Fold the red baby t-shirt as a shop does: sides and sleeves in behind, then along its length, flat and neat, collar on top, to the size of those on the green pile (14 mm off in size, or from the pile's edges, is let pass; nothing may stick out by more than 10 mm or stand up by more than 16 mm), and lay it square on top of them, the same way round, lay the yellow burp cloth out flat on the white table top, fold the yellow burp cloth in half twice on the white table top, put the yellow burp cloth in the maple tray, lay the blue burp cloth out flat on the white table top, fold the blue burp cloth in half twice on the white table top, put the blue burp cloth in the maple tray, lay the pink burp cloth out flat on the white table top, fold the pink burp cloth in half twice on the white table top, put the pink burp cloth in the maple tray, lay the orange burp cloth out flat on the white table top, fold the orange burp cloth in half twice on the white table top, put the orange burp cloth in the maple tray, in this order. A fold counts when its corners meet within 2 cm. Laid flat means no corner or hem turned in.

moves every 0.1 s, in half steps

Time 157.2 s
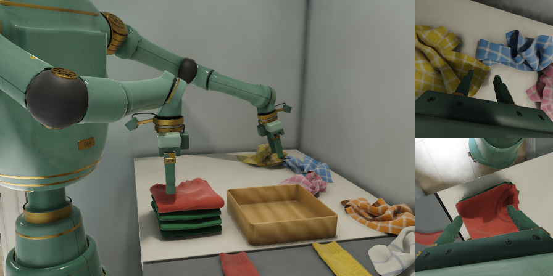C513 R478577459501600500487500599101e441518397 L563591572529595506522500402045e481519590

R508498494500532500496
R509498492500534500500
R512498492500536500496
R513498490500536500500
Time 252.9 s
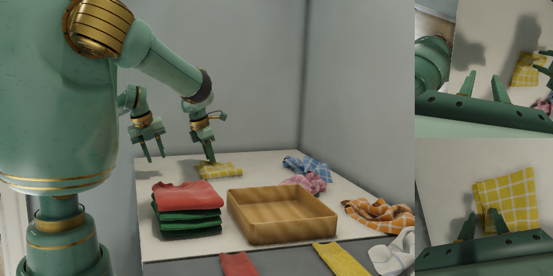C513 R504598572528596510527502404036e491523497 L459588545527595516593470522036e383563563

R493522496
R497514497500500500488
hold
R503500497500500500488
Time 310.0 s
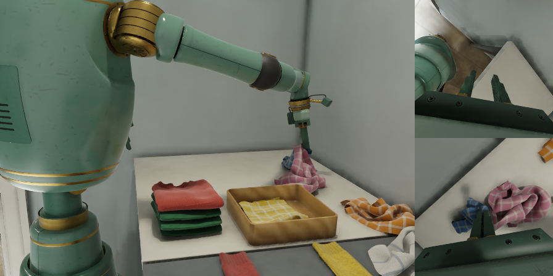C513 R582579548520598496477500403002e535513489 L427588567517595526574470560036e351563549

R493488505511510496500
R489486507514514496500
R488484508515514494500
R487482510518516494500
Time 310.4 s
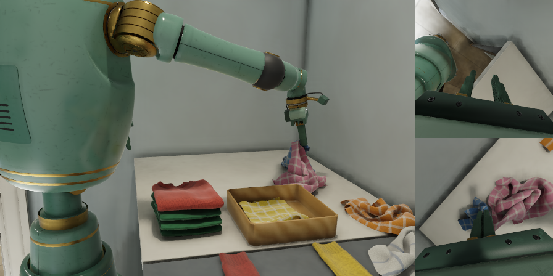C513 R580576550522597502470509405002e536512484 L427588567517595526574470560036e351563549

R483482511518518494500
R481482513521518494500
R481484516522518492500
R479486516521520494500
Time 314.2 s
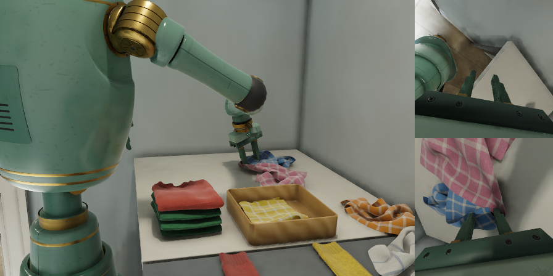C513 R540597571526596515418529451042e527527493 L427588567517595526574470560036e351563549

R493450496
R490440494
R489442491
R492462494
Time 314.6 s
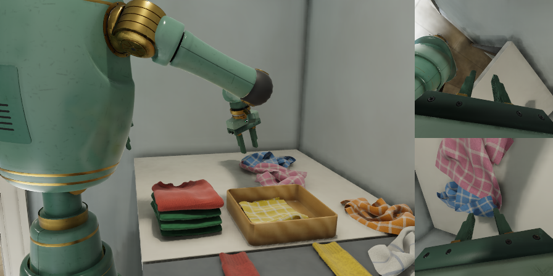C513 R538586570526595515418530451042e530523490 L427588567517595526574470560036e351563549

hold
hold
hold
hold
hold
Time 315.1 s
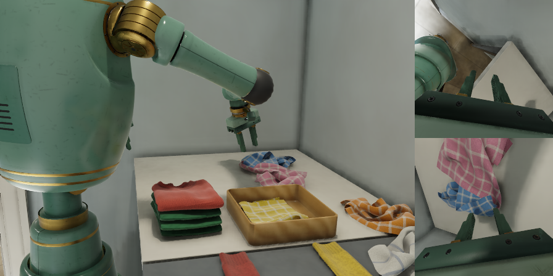C513 R538585569526596515418530451042e530522490 L427588567517595526574470560036e351563549

R504504485496496505500
R511508468492490509500
R518512457490486515500
R520514451487486518500
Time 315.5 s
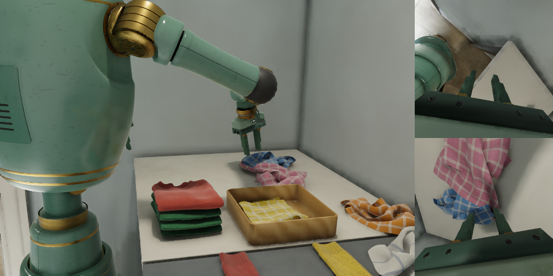C513 R541587562516598510420519443042e532522486 L427588567517595526574470560036e351563549

R520516449486486520500
R517514449487486518496
R515512455489486517500
R513510463491490514500
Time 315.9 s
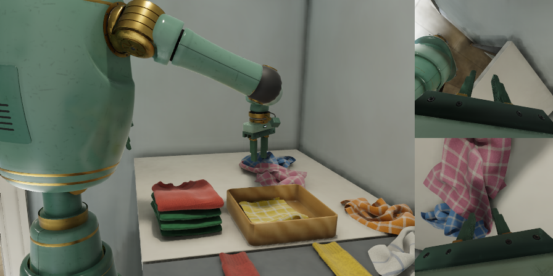C513 R544590552502600502425503434038e534520481 L427588567517595527574470560036e351563549

R508504481494494508500
hold
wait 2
R498500499
hold
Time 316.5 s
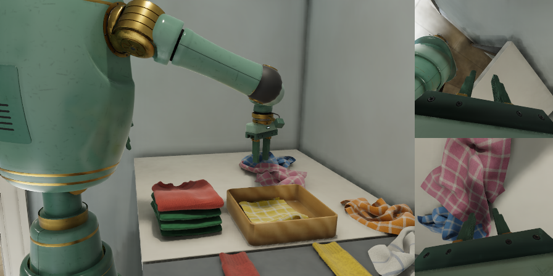C513 R545590550500600500427500432038e534520480 L427588567517595526574470560036e351563549

hold
hold
R499506502
R496520505
R494532508
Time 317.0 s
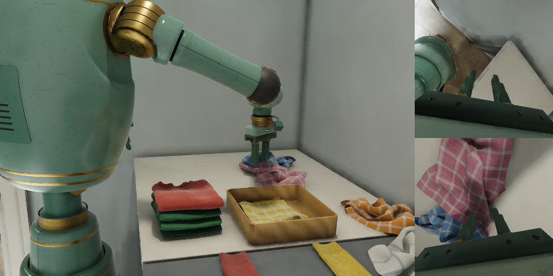C513 R544594551500600500427500432038e533521481 L427588567517595527574470560036e351563549

R492540509
R489540509500502500500
R492536506
R495526506
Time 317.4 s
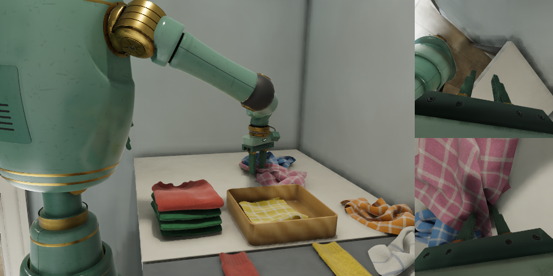C513 R543602553500600500426500433038e530526485 L427588567517595526574470560036e351563549

R497512503501500498500
R498506499
hold
R498504499
hold
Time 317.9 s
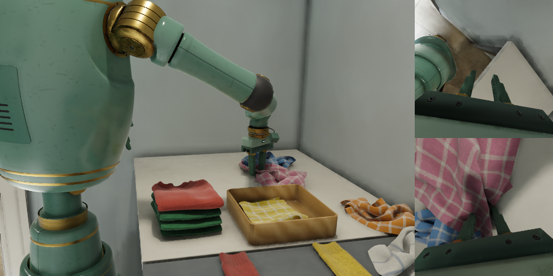C513 R543603553501600501426501433038e530526485 L427588567517595527574470560036e351563549

R498502499499500502496
R500502500
R503504503499500502495
R504502501
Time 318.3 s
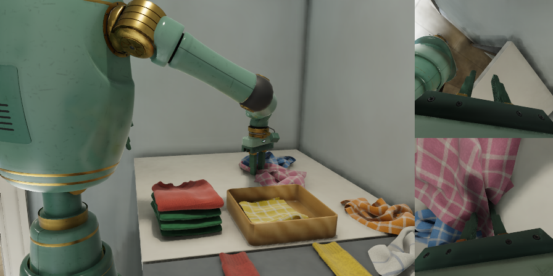C513 R543603554500600500426501433029e530526486 L427588567517595527574470560036e351563549

R504502501500500500496
hold
R504502501500500500496
R503502503
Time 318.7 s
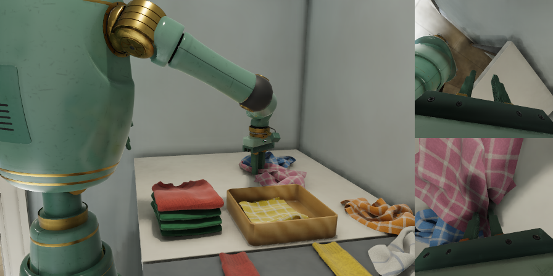C513 R544603554501600501426501433021e530526486 L427588567517595527574470560036e351563549

R503502503500500500496
R505502504
R504502501499500502496
R504502501
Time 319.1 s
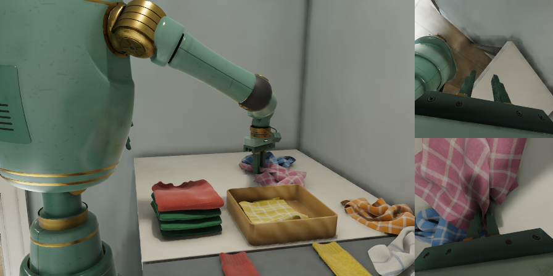C513 R545603555500600501426501433013e529526487 L427588567517595527574470560036e351563549

R503502503498500499497
R503502503
R504502501500500500497
R504504501
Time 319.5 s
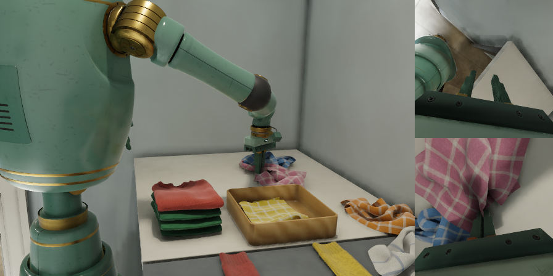C513 R545603556500600500426501433003e529526488 L427588567517595527574470560036e351563549

R502502501500500500495
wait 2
R501504498
hold
R501502498
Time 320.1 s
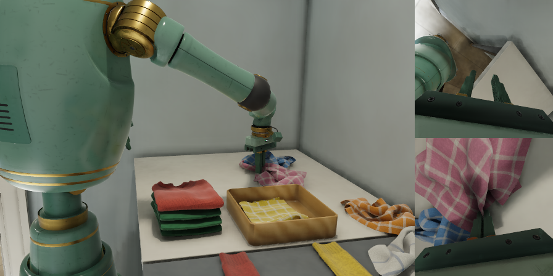C513 R546603556500600500426501433002e529526489 L427588567517595527574470560036e351563549

hold
hold
R503492490
R507480482
R514472478
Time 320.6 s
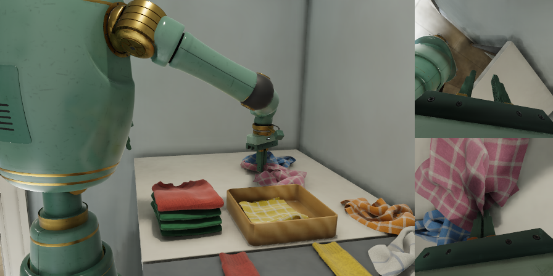C513 R547600554501600501426501433002e530525486 L427588567517595526574470560036e351563549

R519470474499498502500
R523468473
R525468471
R527468471
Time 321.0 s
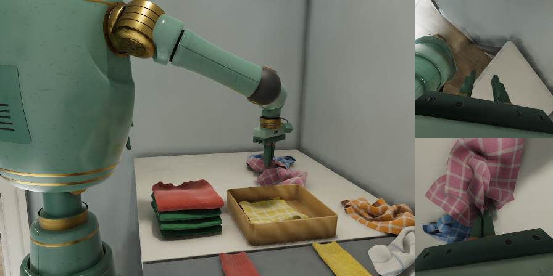C513 R552593547500600500426500432002e533521480 L427588567517595526574470560036e351563549

R530470471
R532472472
R532476475
R531480479
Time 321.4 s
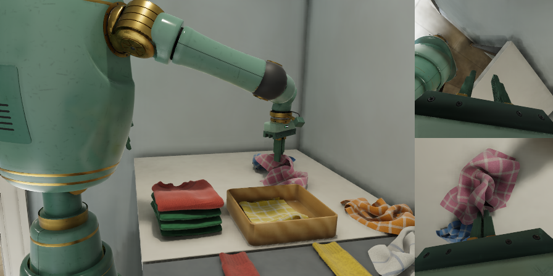C513 R559587542500600500426500432002e536517475 L427588567517595526574470560036e351563549

R527484484
R515490492
hold
R500498500
hold
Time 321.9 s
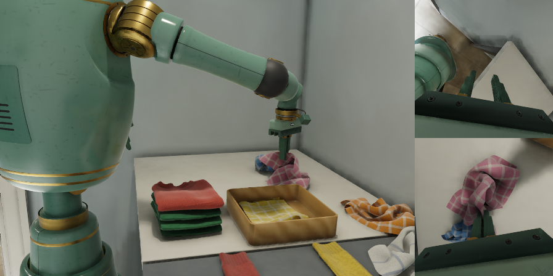C513 R562586540500600500426500432002e536516474 L427588567517595526574470560036e351563549

hold
R499478502
R497454503
R495438503
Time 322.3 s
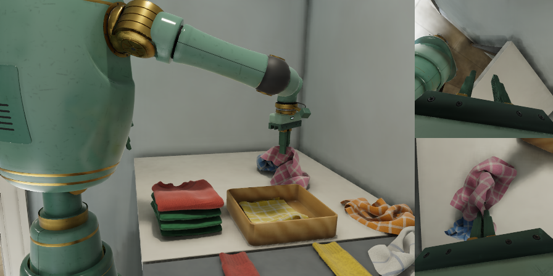C513 R562579540500600500426500432002e537514473 L427588567517595526574470560036e351563549

R493430505
R494422508
R494416508500500500500
R491412508501500498500
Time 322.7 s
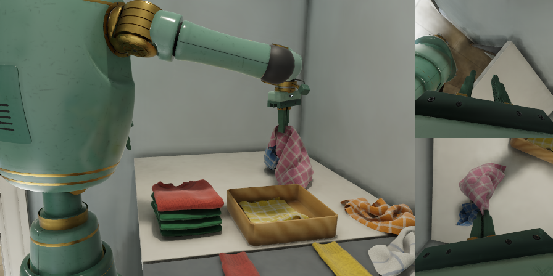C513 R560561542501600501426501432002e539508472 L427588567517595526574470560036e351563549

R489414509502500494500
R489416509504500493500
R487418510505500491500
R485422511506500490500
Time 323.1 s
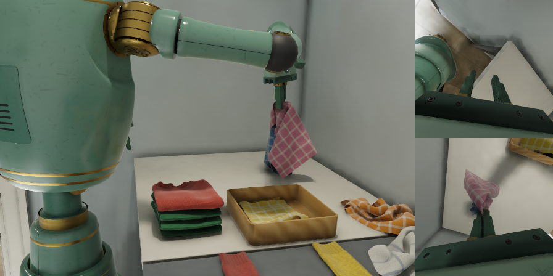C513 R558545544506600504426507433002e540501472 L427588567517595526574470560036e351563549

R485428511505500491500
R487438510504500493500
R489452507504500493500
R495474503
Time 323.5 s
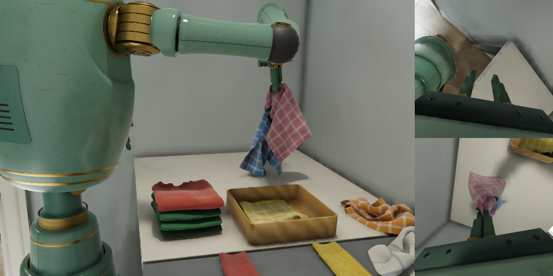C513 R555531546513599507427515433002e541496473 L427588567517595526574470560036e351563549

R497490500
hold
hold
hold
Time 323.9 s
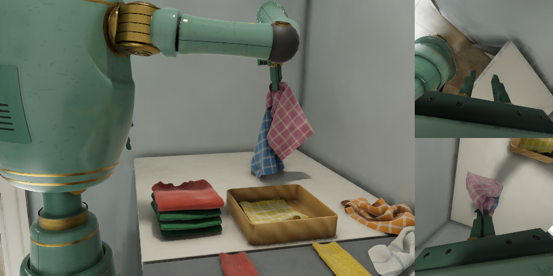C513 R555530546513599507427515433002e541495473 L427588567517595526574470560036e351563549

hold
hold
hold
hold
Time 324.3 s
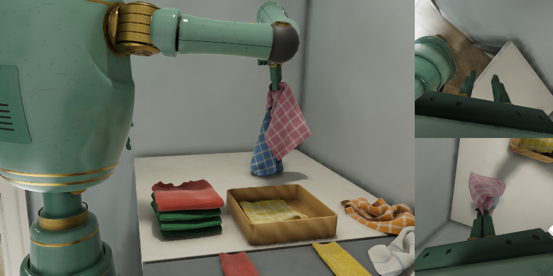C513 R555530546513599507427515433002e541495473 L427588567517595526574470560036e351563549

hold
hold
hold
hold
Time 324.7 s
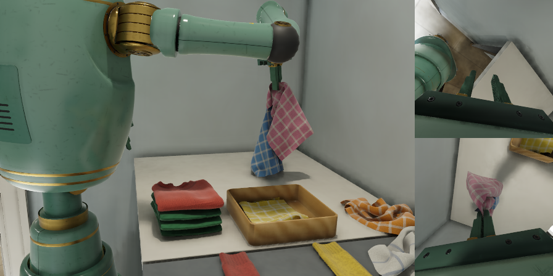C513 R555530546513599507427515433002e541495473 L427588567517595526574470560036e351563549

hold
hold
hold
hold
